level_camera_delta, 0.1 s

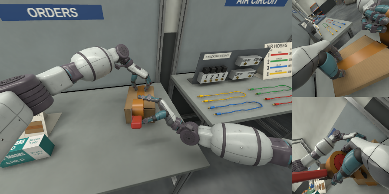R -21 383 401, -100 0 -2, -2 -39 92, 107, tips 22 -11 153, 29 119 156, 6 112 156. L -33 422 637, 0 100 0, -100 0 1, 41, tips 21 -27 153, 30 -89 155, 6 -89 154. Base. Head 0 38. Camera 567, 0 61 79, 100 0 0

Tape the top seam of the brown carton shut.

R500501503502500500485t493532504i501490501m501492499 L500512500500500502503t500500500i501495501m500501500 B500500500 E501500
